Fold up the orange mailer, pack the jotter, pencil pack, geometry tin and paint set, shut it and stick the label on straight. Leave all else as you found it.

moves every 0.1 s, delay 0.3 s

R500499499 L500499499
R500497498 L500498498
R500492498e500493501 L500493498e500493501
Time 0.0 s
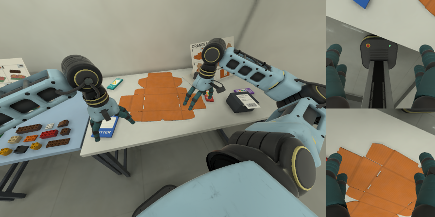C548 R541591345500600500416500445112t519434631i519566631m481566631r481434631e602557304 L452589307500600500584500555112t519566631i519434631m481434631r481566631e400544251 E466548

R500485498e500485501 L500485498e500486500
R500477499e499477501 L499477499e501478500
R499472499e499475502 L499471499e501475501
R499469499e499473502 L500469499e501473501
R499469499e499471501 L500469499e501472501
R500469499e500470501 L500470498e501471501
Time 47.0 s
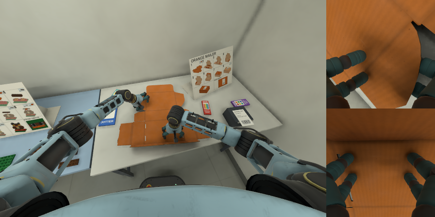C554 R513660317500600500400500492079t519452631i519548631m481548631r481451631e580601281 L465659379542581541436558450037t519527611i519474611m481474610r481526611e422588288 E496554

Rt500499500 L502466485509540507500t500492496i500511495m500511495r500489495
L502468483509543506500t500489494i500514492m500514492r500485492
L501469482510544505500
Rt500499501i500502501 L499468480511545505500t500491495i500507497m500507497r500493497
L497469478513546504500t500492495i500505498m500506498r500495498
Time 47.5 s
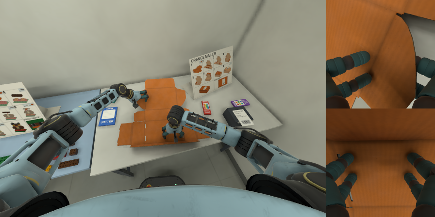C554 R513660317500600500400500492079t519452631i519548631m481548631r481451631e581601281 L466647375550580532419556486026t519523610i519481608m481481607r481519608e415584287 E496554

L496470477514546504500t500492496i500504499r500496499
Ri500502500m500502500 L497472475515544504500t500492497i500505499m500506500r500495499
L497474474516542504500i500504500m500504501r500496500e486489498
L498476473517538504500t500495498i500504500m500505500r500495499
L498478472516534503500m500505498r500494496
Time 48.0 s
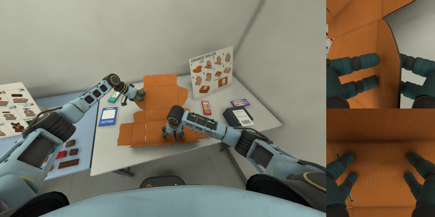C554 R513660317500600500400500492079t519452631i519547632m481548631r481452631e581601281 L465635366558580512425547547007t519514606i519491602m481490603r481509603e411581287 E496554

Rt500499500 L499480471515528502500t500495498i500506498m500508496r500491493
L499481471514524502500t500495499m500508496r500490493
Ri500503500 L500484470513518501500i500507495r500490492
Rr500501501 L500486470511512501500
L501490469508506501500t500496498i500508493m500508495r500490491
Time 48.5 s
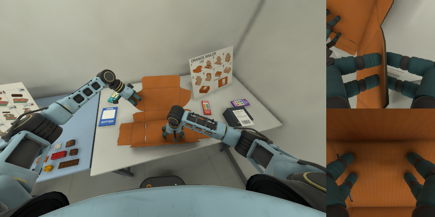C554 R513660317500600500400500492079t519452631i519548631m481548631r481452631e581601281 L464627354558582502457528586000t519510606i519495604m481493606r481507605e403578284 E496554

L502492470507503501500i500507492
Rm500502501 L501495472506503501500
L501498476507504500500i500507492r500490490
R502512499t500498500 L501503479506506501500
Rm500502501 L501507482506506501500
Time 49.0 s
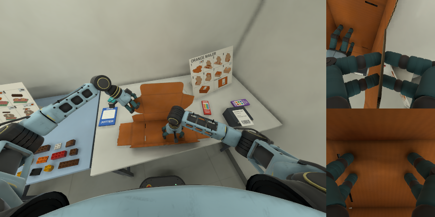C554 R513660317500600501400500492080t519452631i519548631m481548631r481452631e581601281 L464623342557582507468514594000t519510608i519495605m481493607r481506605e393578275 E496554

L501508486505505501500i500508491m500508495
Rr500500501 L501505491t500496498
Rt499499500 L501503495501502501500
Rm500501500 L501502498r500490490
Ri500501499 Li500508490
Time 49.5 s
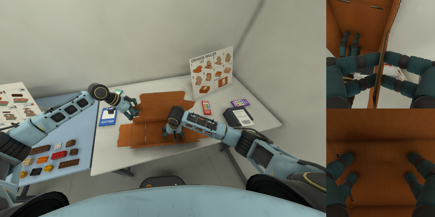C554 R513660317500600500400500492081t519452631i519549631m481549631r481452631e581601281 L464625335557581511474505597000t519510608i519495605m481493607r481506604e388578268 E496554

hold
R503508499
R506497500499500500500r500499500 L501502499e499498501
R513486501499497500500i500500501 L501503498500501501500e499498500
R526481503499488501500i500499501m500499501 L501503497501501501500t500497499i500508489m500507495e499499499
R539481503500476501500t501501500m500498500 L501503495e499500498
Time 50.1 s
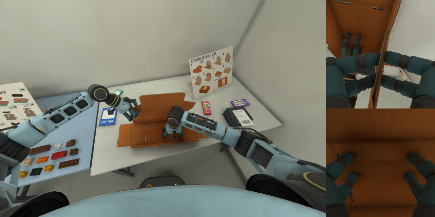C554 R513660317500600501400500492081t518452631i519549630m481549631r481453631e581601281 L464625334557581511476504597000t519510608i519495605m481493607r481506604e387578268 E496554

R553487504500465500500 L501504494501501501500e500501499
R563491505500458500500i500499500 L501504494501501500500e500501499
R570493507500454499500 L501504495501502500500e500500500
R572494507499453499500 L501504495
R572494507499452499500 L501504495501502501500t500498500i500509489m500507497r500490490
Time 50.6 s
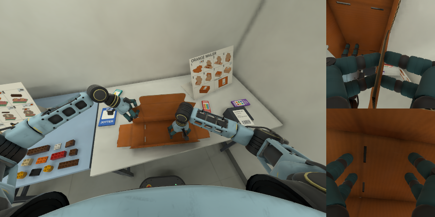C554 R524654317500600501405500470081t518451631i519549631m481549631r481452631e591596279 L464625333557581511477503597000t519510608i519495604m481493607r481506604e386577266 E496554

R568493506499454500500 L501506493502502502500
R549495504500467500500 L502513479507503505500
R527497502 L503521464512505509500
L503528455515507512500
R502500500500498499500 L503531455515508513500
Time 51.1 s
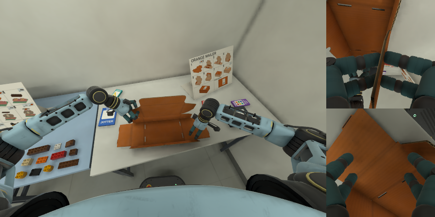C554 R552652320500600500443500418080t519452631i519548631m481548631r481452631e610582272 L464626331557581512479500598000t519510608i519495604m481492607r481506603e385577265 E496554

L503529464513508510500i500510488m500509494r500493495
L503524474509506508500
L502517482506504505500t500495498i500511486m500510492r500494497
R500497499 L501510489502501502500
R500485499 L499494509494497496500
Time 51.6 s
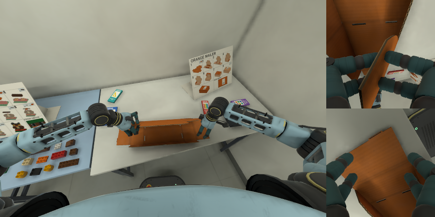C554 R559651321500600500457500410080t519452631i519548631m481548631r481452631e613578270 L465634317546585525489478597002t519512610i519494605m481491609r481504600e380576257 E496554

R499471499 L497478530486493491500
R496462500500496500500 L496468549479490488500i500511485r500494499
R492461501500491500500 L495467559476489486500
R488466500499482500500 L495472565474488488500
R485471500500475500500 L495481569474488490500
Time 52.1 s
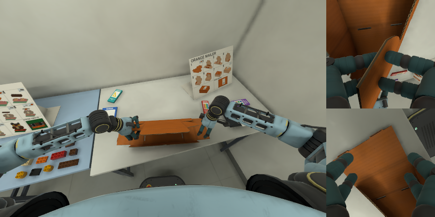C554 R559647321500600500457500410080t519452631i519548631m481548631r481452631e613577269 L465635316546585525488477597002t519512610i519494605m481491609r481505600e380576256 E496554

R482476499499471500500 L495491570477493494500
R481479500500471500500 L496502567482498497500t500497499i500506493m500508494r500495497
R479485500500478500500 L497504549t500499500i500502499m500503498r500498498
R479492500 L496502530495500499500t500501500i500498502m500499500r500501499
R479497500500495500500 L494499515t500504500i500496502m500496500r500502499
